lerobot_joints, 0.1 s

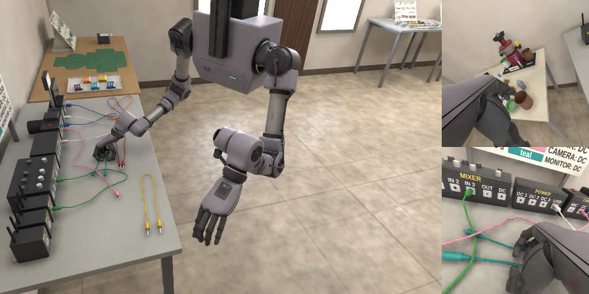R joints -23 20 100 -8 -46 79, 368 -418 -2, 25 24 -94, 58 -81 -6, 6, tips 16 32 108, 22 61 110, 5 44 74, -11 40 66, -27 37 60. L joints 19 13 118 13 -99 6, 522 321 262, 0 0 -100, -100 0 0, 96, tips 15 12 123, 26 -106 124, 5 -106 125, -16 -106 122, -40 -102 103. Torso joints 587. Base. Camera 976 642 897, -68 -46 -57, -60 80 6
{"right_j1.pos": -22.9, "right_j2.pos": 20.3, "right_j3.pos": 100.5, "right_j4.pos": -8.1, "right_j5.pos": -46.1, "right_j6.pos": 79.4, "right_grip.pos": 6, "right_thumb_x.pos": 15.8, "right_thumb_y.pos": 31.7, "right_thumb_z.pos": 108.2, "right_index_x.pos": 22.2, "right_index_y.pos": 61.1, "right_index_z.pos": 109.6, "right_middle_x.pos": 5.0, "right_middle_y.pos": 43.5, "right_middle_z.pos": 74.5, "right_ring_x.pos": -11.3, "right_ring_y.pos": 40.2, "right_ring_z.pos": 66.2, "right_little_x.pos": -27.0, "right_little_y.pos": 37.3, "right_little_z.pos": 59.9, "left_j1.pos": 18.9, "left_j2.pos": 13.1, "left_j3.pos": 117.8, "left_j4.pos": 12.6, "left_j5.pos": -99.0, "left_j6.pos": 6.1, "left_grip.pos": 100, "left_thumb_x.pos": 15.1, "left_thumb_y.pos": 12.0, "left_thumb_z.pos": 123.1, "left_index_x.pos": 25.9, "left_index_y.pos": -105.5, "left_index_z.pos": 124.4, "left_middle_x.pos": 5.0, "left_middle_y.pos": -106.3, "left_middle_z.pos": 125.3, "left_ring_x.pos": -16.1, "left_ring_y.pos": -106.3, "left_ring_z.pos": 121.7, "left_little_x.pos": -39.7, "left_little_y.pos": -102.1, "left_little_z.pos": 103.1, "t1.pos": 587.1, "forward.pos": 0.0, "left.pos": 0.0, "turn_left.pos": 0.0}

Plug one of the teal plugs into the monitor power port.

{"right_j1.pos": -22.8, "right_j2.pos": 20.3, "right_j3.pos": 100.5, "right_j4.pos": -8.0, "right_j5.pos": -46.2, "right_j6.pos": 79.4, "right_grip.pos": 6, "right_thumb_x.pos": 15.5, "right_thumb_y.pos": 30.9, "right_thumb_z.pos": 108.1, "right_index_x.pos": 22.2, "right_index_y.pos": 61.4, "right_index_z.pos": 110.0, "right_middle_x.pos": 5.0, "right_middle_y.pos": 43.5, "right_middle_z.pos": 75.2, "right_ring_x.pos": -11.3, "right_ring_y.pos": 40.0, "right_ring_z.pos": 66.8, "right_little_x.pos": -27.0, "right_little_y.pos": 37.3, "right_little_z.pos": 59.9, "left_j1.pos": 18.9, "left_j2.pos": 13.1, "left_j3.pos": 117.9, "left_j4.pos": 12.6, "left_j5.pos": -99.0, "left_j6.pos": 6.2, "left_grip.pos": 100, "left_thumb_x.pos": 15.0, "left_thumb_y.pos": 12.0, "left_thumb_z.pos": 123.1, "left_index_x.pos": 25.9, "left_index_y.pos": -105.4, "left_index_z.pos": 124.4, "left_middle_x.pos": 5.0, "left_middle_y.pos": -106.2, "left_middle_z.pos": 125.3, "left_ring_x.pos": -16.1, "left_ring_y.pos": -106.3, "left_ring_z.pos": 121.7, "left_little_x.pos": -39.7, "left_little_y.pos": -102.0, "left_little_z.pos": 103.2, "t1.pos": 587.0, "forward.pos": 0.2, "left.pos": -0.2, "turn_left.pos": 0.0}
